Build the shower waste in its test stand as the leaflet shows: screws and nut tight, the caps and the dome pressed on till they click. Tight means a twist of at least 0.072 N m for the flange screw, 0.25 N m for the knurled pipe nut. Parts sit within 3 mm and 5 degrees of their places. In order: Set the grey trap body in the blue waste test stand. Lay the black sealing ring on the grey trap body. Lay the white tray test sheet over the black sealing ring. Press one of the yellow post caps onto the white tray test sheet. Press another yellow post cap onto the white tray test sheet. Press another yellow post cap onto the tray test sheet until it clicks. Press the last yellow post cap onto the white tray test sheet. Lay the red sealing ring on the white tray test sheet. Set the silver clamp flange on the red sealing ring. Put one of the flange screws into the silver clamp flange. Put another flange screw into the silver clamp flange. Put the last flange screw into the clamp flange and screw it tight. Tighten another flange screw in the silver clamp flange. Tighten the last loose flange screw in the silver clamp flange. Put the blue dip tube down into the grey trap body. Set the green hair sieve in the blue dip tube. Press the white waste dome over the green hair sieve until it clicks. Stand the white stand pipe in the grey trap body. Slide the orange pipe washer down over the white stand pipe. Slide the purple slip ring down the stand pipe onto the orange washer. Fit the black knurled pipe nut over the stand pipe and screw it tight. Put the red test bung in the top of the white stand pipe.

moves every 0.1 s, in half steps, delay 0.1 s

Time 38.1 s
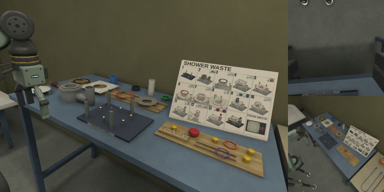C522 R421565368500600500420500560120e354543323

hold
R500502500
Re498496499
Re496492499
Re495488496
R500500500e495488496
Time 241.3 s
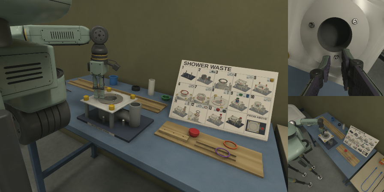C522 R458570425500600500508500400019e374518393

R504502495500382500500e500498500
R504502495500384500500e502498501
R506502496500382500500e503504505
R508502496500386500500e502506507
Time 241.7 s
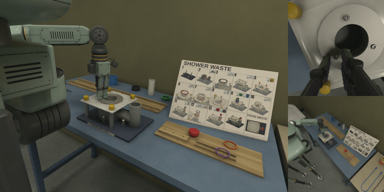C522 R459570424500600500579500439019e374518393

R507502498500384500500e504502506
R507500498500384500500e504500506
R508500501500384500500e504498506
R508502503500386500500e504498506
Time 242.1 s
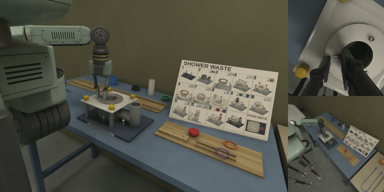C522 R460570424500600500600500507019e375518394

R505502504500386500500e504500506
R504502506500386500500e504500506
R504502506500382500500e504502506
R503502505500390500500
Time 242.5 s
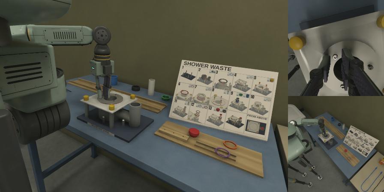C522 R461570425500600500553500585019e376518396

R501502503500432500500e503482491
R499502502500472500500
hold
hold
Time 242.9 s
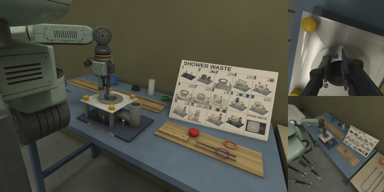C522 R461570425500600500525500597019e377515394

hold
R500502500500502500490
R500502500500502500490
R500504500500502500491
R500502500500500500487
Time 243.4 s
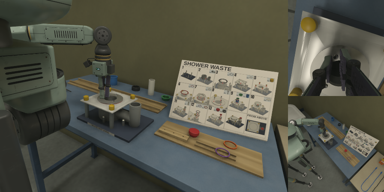C522 R461570425500600500525500597009e377515394

hold
hold
hold
hold
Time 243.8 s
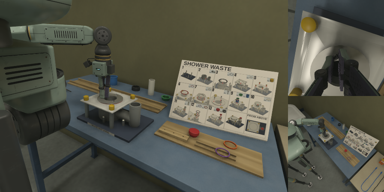C522 R461570425500600500525500597008e377515394

hold
hold
hold
hold
R500502500500510500500
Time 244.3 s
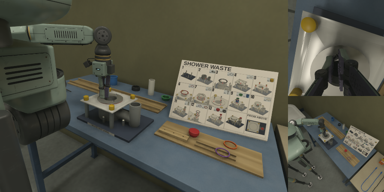C522 R461570425500600500525500597007e377515394

R499502497500550500500
R497502495500596500500
R496500494500622500500
R495500496500624500500e494546519
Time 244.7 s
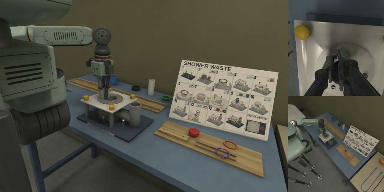C522 R461570424500600500565500576007e376523398

R492500497500624500500e496538513
R492502497500626500500e496514501
R494502500500624500500e496512501
R493502502500626500500e496508499
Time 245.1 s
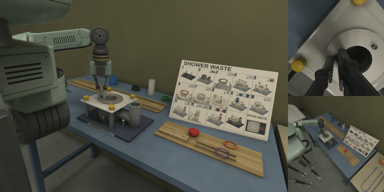C522 R460570424500600500600500509007e375528399

R495502503500626500500e496500494
R494502504500624500500e497498495
R496500505500626500500e498504499
R498500506500626500500e499496497
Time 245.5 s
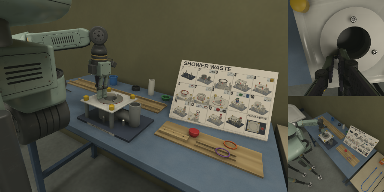C522 R458570424500600500561500420007e374529399

R500500506500626500500e501494498
R502500507500626500500e502496501
R504502508500626500500e504494501
R504502506500626500500e504490499
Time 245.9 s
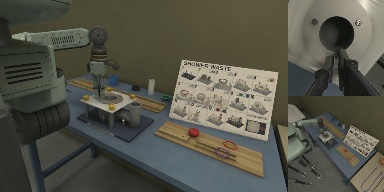C522 R458570426500600500476500403007e374528398

R507500504500628500500e505496504
R507500504500628500500e507496504
R508500503500624500500e506498506
R508500501500624500500e504504508
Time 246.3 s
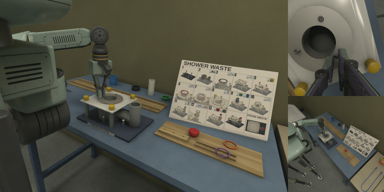C522 R459570427500600500409500458007e375527399

R509500499500628500500e506502508
R509500499500624500500e505508510
R508500496500626500500e504502506
R506500496500618500500e503514509
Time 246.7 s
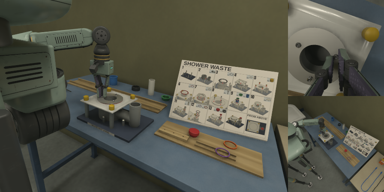C522 R460570427500600500406500535007e376528401

R503500497500576500500
R501500498500530500515
R500500500500506500512
hold
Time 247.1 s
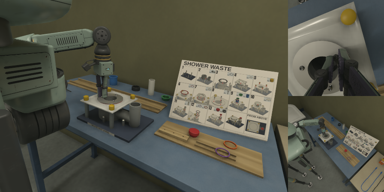C522 R461570426500600500439500580007e377530402

hold
hold
hold
hold
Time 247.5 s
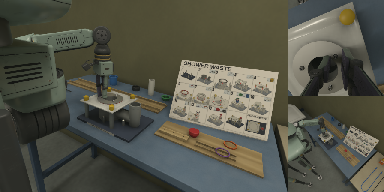C522 R461570426500600500440500580019e377530402

hold
R499502502500450500500e497472484
R497500503500400500500
R494502504500376500500
R493502502500374500500
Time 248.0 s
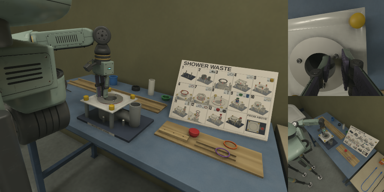C522 R461570427500600500417499556019e376525400

R491502501500374500500e495470477
R492502499501376498500e492500491
R492502499501374498500e492512497
R492502497500376500500e494498492
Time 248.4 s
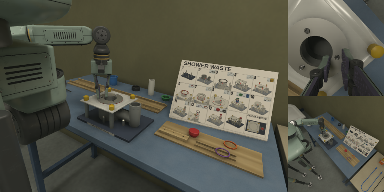C522 R460570427500600500405500469019e375519395

R497502495500376500500e496496492
R498502493500376500500e498486487
R498502493500376500500e497492491
R499502491500374500500e497500497
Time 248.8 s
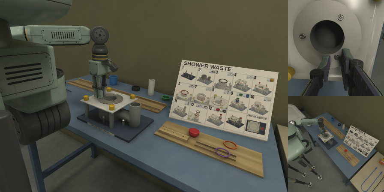C522 R458570426500600500475500403019e374517393

R503502492500376500500e497508503
R504502495500374500500e500500500
R504502495500376500500e501500503
R504502495500374500500e501502503
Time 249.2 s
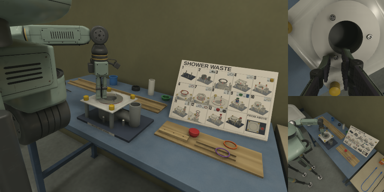C522 R459570425500600500550500414019e374517393

R508502496500374500500e505496504
R507502498500374500500e505496504
R506502500500376500500e504504508
R508502503500376500500e503508509
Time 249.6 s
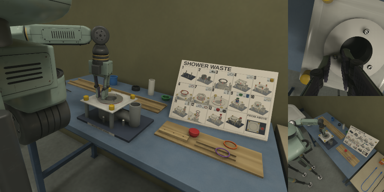C522 R460570424500600500600500497019e375517394

R507502504500376500500e504510512
R505502504500384500500e504504508
R503502503500422500500
hold
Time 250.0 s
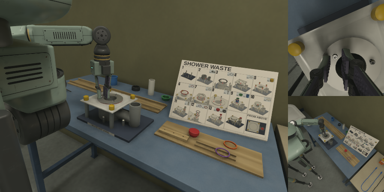C522 R461570424500600500569500572019e376517395

hold
R500502500500500500500
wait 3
R498502499500502500490
R498502499500502500490
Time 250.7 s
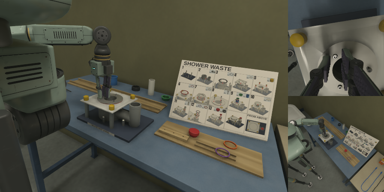C522 R461570424500600500565500576019e376517395

R497502501500500500490
R499502502500500500485
hold
hold
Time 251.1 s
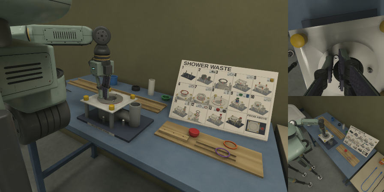C522 R461570424500600500565500576008e376517395

hold
hold
R500500500500508500500
R498500499500546500500
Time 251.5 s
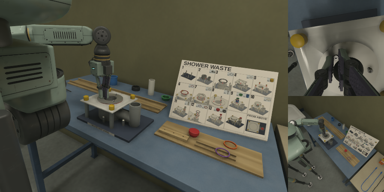C522 R461570424500600500565500576007e376517395

R497500497500588500500e494554525
R495502496500610500500
R494502498500616500500e496536513
R494502500500616500500e495516503
